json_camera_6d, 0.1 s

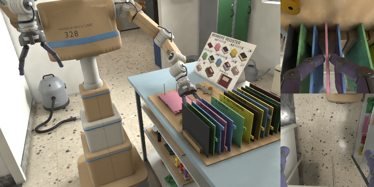R -389 -101 907, 10 88 46, 94 -24 26, 126, tips 0 -74 146, 0 74 147. L 262 86 1072, 31 88 -36, 94 -23 24, 6, tips 0 12 146, 0 -11 147. Base. Camera 679, -10 -88 -46
{"right": {"position": [-0.389, -0.101, 0.907], "rotation": [-0.334, -0.404, 0.852, 0.937, -0.238, 0.255], "gripper": 0.126, "thumb": [0.000, -0.074, 0.146], "index": [0.000, 0.074, 0.147]}, "left": {"position": [0.262, 0.086, 1.072], "rotation": [-0.126, 0.414, 0.901, 0.943, -0.232, 0.239], "gripper": 0.006, "thumb": [0.000, 0.012, 0.146], "index": [0.000, -0.011, 0.147]}, "base": [0.000, 0.000, 0.000]}

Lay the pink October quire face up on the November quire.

{"right": {"position": [-0.389, -0.101, 0.906], "rotation": [-0.334, -0.405, 0.851, 0.937, -0.238, 0.255], "gripper": 0.126, "thumb": [0.000, -0.074, 0.146], "index": [0.000, 0.074, 0.147]}, "left": {"position": [0.263, 0.087, 1.070], "rotation": [-0.127, 0.415, 0.901, 0.942, -0.234, 0.240], "gripper": 0.006, "thumb": [0.000, 0.012, 0.146], "index": [0.000, -0.012, 0.147]}, "base": [0.000, 0.000, 0.000]}
